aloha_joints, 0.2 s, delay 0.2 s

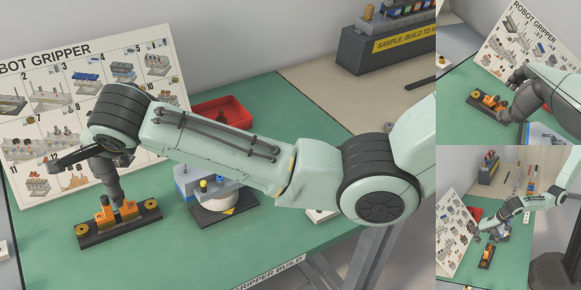R joints -35 29 79 -29 -84 50, 665 304 968, 0 0 -100, 95 -31 0, 67, tips 19 13 149, 31 99 150, 8 99 150, -13 49 79. Torso joints 753. Camera 150 548 1524, 52 -54 -66, -72 -69 -1
[-0.609, 0.498, 1.383, -0.502, -1.470, 0.873, 0.58, 0.019, 0.013, 0.149, 0.031, 0.099, 0.150, 0.008, 0.099, 0.150, -0.013, 0.049, 0.079, 0.753]

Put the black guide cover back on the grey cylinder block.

[-0.614, 0.493, 1.346, -0.513, -1.442, 0.913, 0.58, 0.020, 0.012, 0.149, 0.031, 0.099, 0.150, 0.008, 0.099, 0.150, -0.013, 0.049, 0.079, 0.753]
